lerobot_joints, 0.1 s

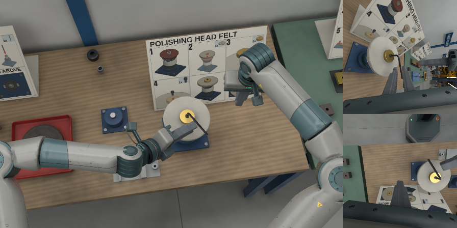R joints 133 48 -122 84 -64 95 40, 617 -406 255, 1 0 -100, 18 98 0, 0. L joints 105 11 -93 114 -131 47 154, 561 -242 225, 45 -74 -50, 18 -47 86, 16. Torso joints 619. Base. Camera 185 -130 1313, 37 -5 -93, -14 -99 0
{"right_j1.pos": 133.2, "right_j2.pos": 48.4, "right_j3.pos": -121.8, "right_j4.pos": 84.2, "right_j5.pos": -63.7, "right_j6.pos": 94.9, "right_j7.pos": 39.7, "right_grip.pos": 0, "left_j1.pos": 105.5, "left_j2.pos": 10.6, "left_j3.pos": -93.3, "left_j4.pos": 114.2, "left_j5.pos": -131.1, "left_j6.pos": 46.9, "left_j7.pos": 154.2, "left_grip.pos": 13, "t1.pos": 618.8, "forward.pos": 0.0, "left.pos": 0.0, "turn_left.pos": 0.0}

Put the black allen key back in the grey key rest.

{"right_j1.pos": 133.2, "right_j2.pos": 48.4, "right_j3.pos": -121.8, "right_j4.pos": 84.1, "right_j5.pos": -63.7, "right_j6.pos": 95.0, "right_j7.pos": 39.6, "right_grip.pos": 0, "left_j1.pos": 103.6, "left_j2.pos": 7.8, "left_j3.pos": -92.0, "left_j4.pos": 112.1, "left_j5.pos": -132.7, "left_j6.pos": 51.0, "left_j7.pos": 154.7, "left_grip.pos": 13, "t1.pos": 617.8, "forward.pos": 0.0, "left.pos": -0.1, "turn_left.pos": 0.0}
